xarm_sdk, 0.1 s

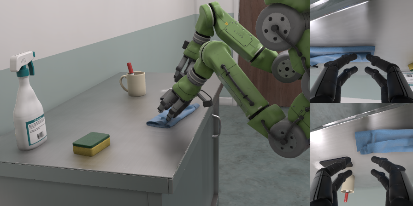R 560 184 107, 34 22 -91, -55 84 0, 48, tips 18 -32 147, 18 32 147, -18 32 147, -18 -32 147. L 420 341 43, 56 31 -77, -48 88 0, 20, tips 18 18 146, 18 -18 146, -18 -17 146, -18 16 146. Camera -566 916 400, 85 -45 -27, -48 -88 -4
right.set_servo_cartesian([559.9, 184.2, 106.6, -179.8, 23.8, -146.9])
right.set_gripper_position(322)
right.move_thumb(18.2, -32.0, 146.5)
right.move_index(18.4, 31.8, 146.8)
right.move_middle(-18.4, 31.8, 146.9)
right.move_ring(-18.4, -31.9, 146.6)
left.set_servo_cartesian([420.2, 341.3, 43.2, 179.8, 39.9, -151.3])
left.set_gripper_position(132)
left.move_thumb(18.3, 18.0, 146.4)
left.move_index(18.4, -17.7, 146.1)
left.move_middle(-18.4, -16.6, 146.3)
left.move_ring(-18.4, 16.5, 146.3)

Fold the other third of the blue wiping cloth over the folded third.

right.set_gripper_position(321)
right.move_thumb(18.2, -32.0, 146.9)
right.move_middle(-18.4, 31.9, 146.9)
right.move_ring(-18.4, -32.0, 146.5)
left.set_servo_cartesian([419.2, 341.4, 59.8, 179.7, 36.6, -151.2])
left.set_gripper_position(217)
left.move_thumb(18.3, 26.0, 146.4)
left.move_index(18.4, -26.3, 146.1)
left.move_middle(-18.4, -25.7, 146.3)
left.move_ring(-18.4, 26.2, 146.3)
